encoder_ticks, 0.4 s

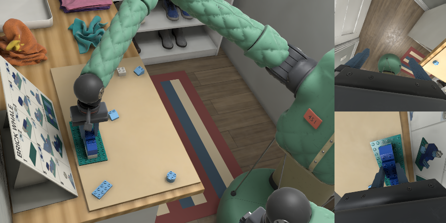R joints -49 123 39 98 109 -73 -39, 775 -484 81, 0 0 -100, 93 -37 0, 30. L joints 102 43 -81 107 -77 103 -113, 719 150 241, 0 0 -100, 0 -100 0, 110. Torso joints 454. Camera 1238 229 1134, -52 -45 -73, -75 64 14
1491,3447,2494,3165,3292,1219,1600,30,3204,2534,1123,3267,1171,3219,757,110,454

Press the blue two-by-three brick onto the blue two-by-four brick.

1483,3451,2494,3163,3293,1226,1596,0,3204,2534,1123,3267,1171,3219,757,110,454
